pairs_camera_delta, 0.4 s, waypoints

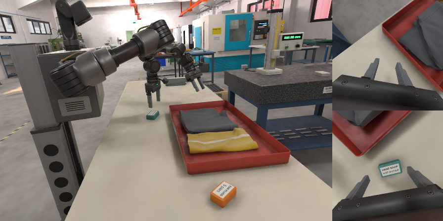R -67 -48 1140, 6 93 37, -35 36 -87, 104. L 221 -143 1280, 44 90 -1, -73 35 -58, 46. Base. Camera 444, -7 -93 -35

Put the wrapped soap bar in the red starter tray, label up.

R: position x=-13 y=+25 z=+8 rotation rx=-1.2 ry=-2.8 rz=-1.9 | L: position x=+0 y=+0 z=+0 | base forward=+0 left=+0 turn_left=+0.0
